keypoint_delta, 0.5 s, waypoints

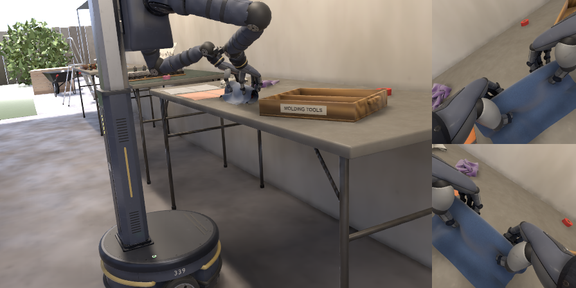R 119 240 1816, -12 98 17, 84 0 55, 23, tips 16 30 124, 21 69 125, 4 67 125, -12 71 121, -28 65 109. L 71 239 1933, 5 98 -21, -97 0 -22, 31, tips 15 -26 124, 21 -73 125, 4 -71 125, -13 -69 122, -28 -69 109. Base. Camera 1086, -2 25 97, 100 8 0

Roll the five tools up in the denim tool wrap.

R500488500514501510486501491t500511497i500493498m500498499r500499500l500500500 L500488500512500503485500497t501487497i500508499m500503499r500502499l500499500 B500500500
